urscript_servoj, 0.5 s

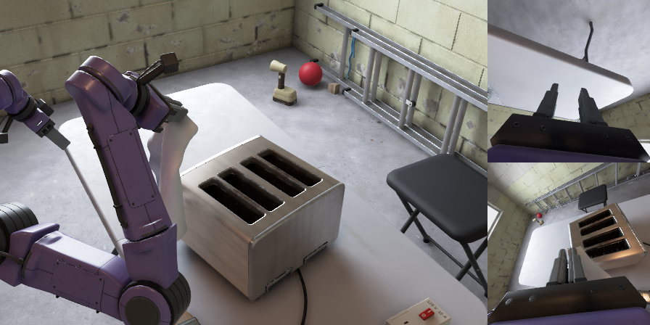R joints 151 106 98 130 -42 -139 -70, 326 -471 398, 78 -24 -58, -50 -79 -34, 8. L joints 98 23 87 99 -81 -79 69, 545 -40 121, 41 -28 -87, 55 83 0, 40. Torso joints 565. Camera -454 -812 892, 78 21 -59, 27 -96 0
servoj([2.6272, 1.8475, 1.7055, 2.2723, -0.7325, -2.4191, -1.2273]) # right
rq_move(234) # right
servoj([1.7061, 0.4082, 1.5137, 1.7259, -1.4219, -1.3797, 1.2013]) # left
rq_move(146) # left
set_torso([0.565])

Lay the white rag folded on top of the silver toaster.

servoj([2.6468, 2.0123, 1.5275, 2.1735, -1.1932, -2.0752, -1.7582]) # right
rq_move(240) # right
servoj([1.7068, 0.4079, 1.5137, 1.7254, -1.4212, -1.3805, 1.2017]) # left
